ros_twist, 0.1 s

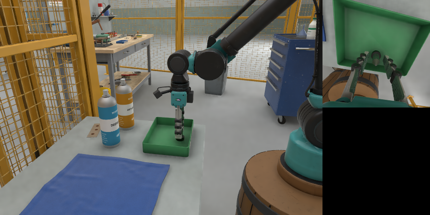R 562 237 844, 0 0 -100, 70 -71 0, 46. Camera -43 709 1252, 78 -50 -38, -55 -83 -2

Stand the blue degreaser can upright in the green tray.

twist: {linear: {x: 0.000, y: 0.000, z: 0.060}, angular: {x: 0.00, y: 0.00, z: 0.00}}
gripper: {position: 0.046}
